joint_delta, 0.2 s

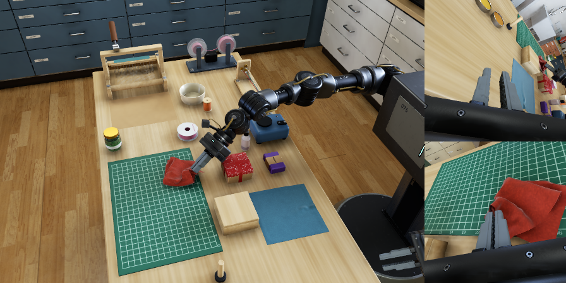R joints 98 -1 -99 25 -37 4 -65, 891 -70 873, 78 31 -55, 24 -95 -20, 2. L joints 158 90 -131 131 -51 -11 -25, 511 423 929, 86 -27 -43, 4 -81 59, 16. Torso joints 473. Camera 1067 797 1816, -19 -71 -68, -97 26 0

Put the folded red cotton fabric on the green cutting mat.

R491495499491509503500503
